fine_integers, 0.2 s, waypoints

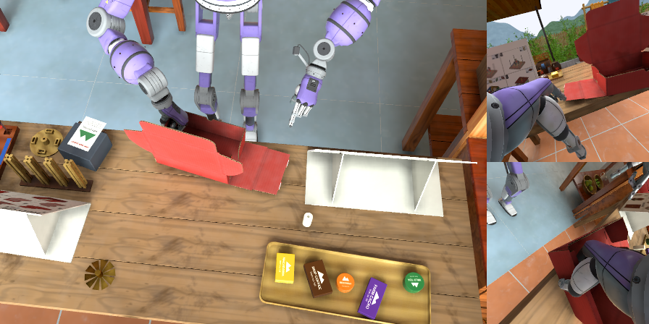R 498 -130 804, 37 -33 -87, -12 91 -39, 0, tips 20 35 123, 17 54 124, 7 45 62, -10 43 55. L 409 267 848, 24 -35 -90, -97 1 -26, 70, tips 15 12 123, 16 -101 125, 6 -44 75, -10 -40 66. Base. Camera 1315 214 2142, -48 -6 -88, -10 100 -2
49755,-12955,80417,-2674,27324,-5305,0,2008,3470,12297,1653,5394,12374,680,4526,6245,-998,4334,5545,40859,26723,84792,20596,-21791,6606,6996,1538,1247,12294,1578,-10122,12519,628,-4376,7453,-976,-4019,6584,0,0,0

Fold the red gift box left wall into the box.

49796,-12906,80417,-3730,27091,-5089,0,1808,6470,10897,2353,2194,10374,677,4532,6288,-994,4291,5589,40882,28340,83609,20079,-21305,6574,7036,1538,1264,12339,1553,-10604,12383,630,-4391,7397,-980,-4017,6583,3,0,0
